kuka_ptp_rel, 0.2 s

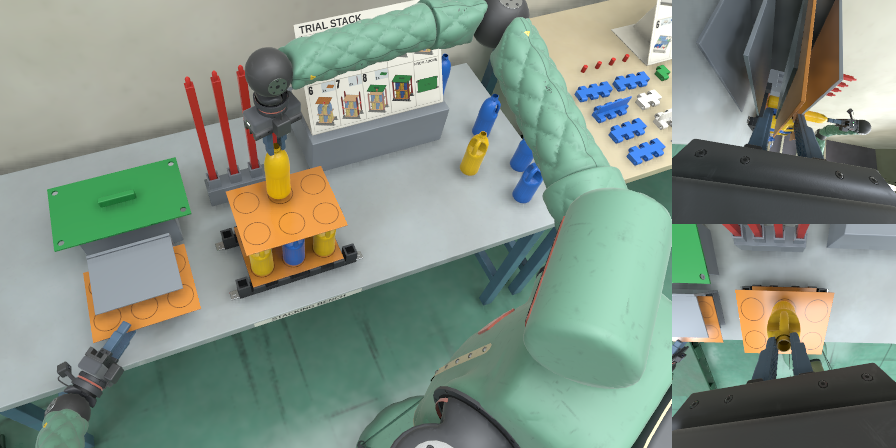R joints 103 34 -94 105 -80 90 81, 738 -51 1116, 0 0 -100, -17 -98 0, 19. L joints 78 65 -119 85 29 58 130, 764 411 814, 35 -94 0, 0 0 100, 30. Torso joints 671. Base. Camera 149 414 1997, 34 -40 -85, -71 -70 4

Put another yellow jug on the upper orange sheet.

R: PTP_REL {A1 -0.02, A2 0.22, A3 0.00, A4 0.24, A5 -0.04, A6 -0.01, A7 0.02}
R: GRIP(0.0)
L: PTP_REL {A1 0.04, A2 0.07, A3 0.03, A4 0.23, A5 -0.01, A6 -0.17, A7 -0.02}
